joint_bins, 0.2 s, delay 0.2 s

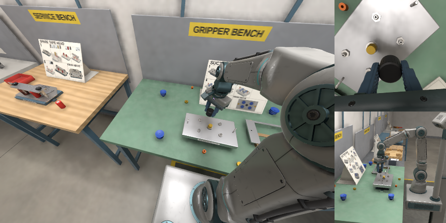R joints -6 1 2 118 0 61 -132, 425 47 150, 1 0 -100, 65 76 1, 35. Torso joints 400. Base. Head 14 49. Camera -1 170 589, 64 16 -75, 25 -97 0

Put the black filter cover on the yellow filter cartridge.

129 124 126 139 128 122 97 59 128 128 128 128 128 128
